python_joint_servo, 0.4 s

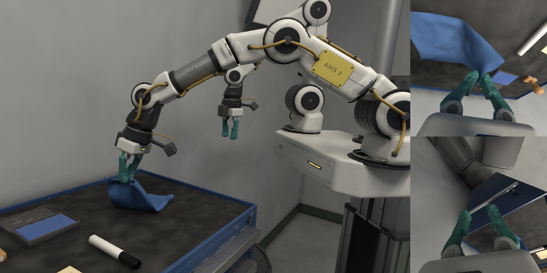R joints 8 -7 -3 144 -1 42 -33, 298 -223 156, 0 0 -100, -39 92 0, 30. L joints -12 53 4 68 -11 45 -13, 618 48 100, 26 2 -97, 55 82 16, 2. Torso joints 796. Camera 562 727 334, -18 -96 -19, -98 18 5
right.servo_j([0.133, -0.122, -0.053, 2.521, -0.011, 0.739, -0.581])
right.gripper.move(0.030)
left.servo_j([-0.218, 0.925, 0.068, 1.189, -0.195, 0.784, -0.230])
left.gripper.move(0.002)
torso.move(0.796)

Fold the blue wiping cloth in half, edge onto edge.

right.servo_j([0.132, -0.121, -0.053, 2.520, -0.011, 0.739, -0.580])
left.servo_j([-0.546, 0.924, -0.142, 1.339, -0.362, 0.669, 0.139])
left.gripper.move(0.000)
